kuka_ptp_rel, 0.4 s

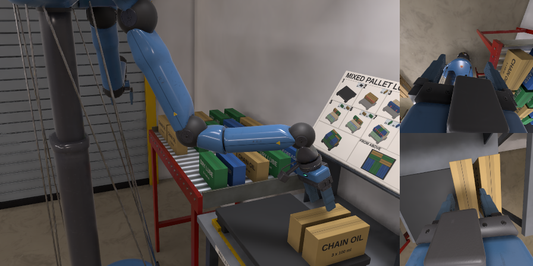R joints 44 20 80 5 -79 -39, 498 -588 148, 32 -18 -93, -12 -98 16, 61. L joints 69 21 89 0 -109 1, 252 658 184, 0 0 -100, 94 -34 0, 94. Torso joints 819. Base. Camera -244 -1205 687, 44 83 -34, 88 -47 1

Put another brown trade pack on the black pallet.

R: PTP_REL {A1 -0.01, A2 0.02, A3 1.01, A4 -0.02, A5 -1.03, A6 0.11}
